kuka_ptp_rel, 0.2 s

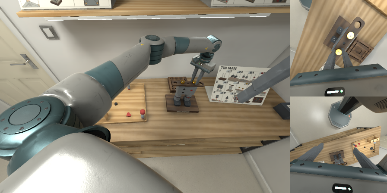R joints 104 36 -63 124 -59 99 -98, 410 -108 1360, -4 19 -98, -26 95 20, 128. L joints 84 12 -91 50 -93 84 -155, 783 111 1036, 0 0 -100, 23 97 0, 26. Torso joints 863. Base. Head 36 51. Camera 119 45 1582, 50 37 -78, 59 -81 0

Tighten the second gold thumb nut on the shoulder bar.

R: PTP_REL {A1 -0.01, A2 -0.04, A3 -0.03, A4 -0.05, A5 -0.03, A6 0.01, A7 -0.02}
L: PTP_REL {A1 -0.11, A2 0.00, A3 0.24, A4 -0.04, A5 -0.31, A6 0.15, A7 23.37}
L: GRIP(40.5)
